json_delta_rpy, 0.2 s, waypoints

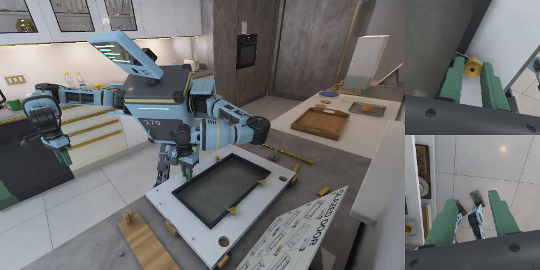R 473 -301 164, 0 0 -100, -26 -97 0, 40. L 374 220 68, 0 0 -100, -37 -93 0, 22. Base. Camera 978 446 610, -86 -21 -47, -21 98 -5

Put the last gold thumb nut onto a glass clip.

{"right": {"position": {"x": 0.2, "y": -0.2, "z": -0.1}}, "left": {"position": {"x": 0.0, "y": 0.1, "z": -1.0}, "rotation": {"roll": 0.0, "pitch": 0.0, "yaw": -19.5}, "grip": 0.15}, "base": {"forward": -0.2, "left": 0.1, "turn_left": 0.0}}
